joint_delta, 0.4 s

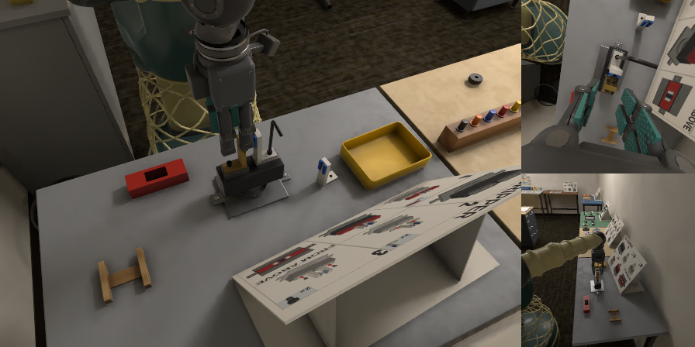R joints 134 25 61 100 -52 -79 -35, 690 -19 180, 0 0 -100, 100 10 0, 40. Torso joints 464. Camera 1069 -88 601, -55 17 -81, 30 96 0

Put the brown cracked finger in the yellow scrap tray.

R498500498502498504501496
